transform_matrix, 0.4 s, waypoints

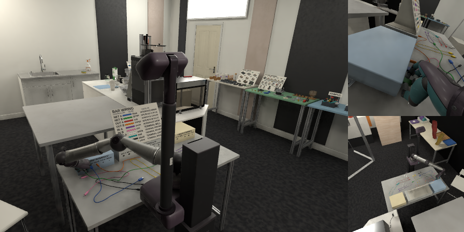R 665 293 38, 37 -7 -93, -2 -100 7, 3, tips 16 34 106, 18 61 109, 7 45 63, -10 43 56, -22 42 51. Base. Camera -661 619 901, 73 -59 -34, -62 -79 4
matrix: 0.930 -0.017 0.367 0.665 0.010 -0.997 -0.071 0.293 0.367 0.069 -0.927 0.038; gripper: 0.003; thumb: 0.016 0.034 0.106; index: 0.018 0.061 0.109; middle: 0.007 0.045 0.063; ring: -0.010 0.043 0.056; little: -0.022 0.042 0.051
base: 0.000 0.000 0.000

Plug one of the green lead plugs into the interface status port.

matrix: 0.929 -0.015 0.369 0.631 0.011 -0.998 -0.069 0.282 0.369 0.068 -0.927 0.074; gripper: 0.008; thumb: 0.016 0.030 0.108; index: 0.017 0.065 0.109; ring: -0.010 0.044 0.056; little: -0.022 0.042 0.052
base: 0.000 -0.001 0.000
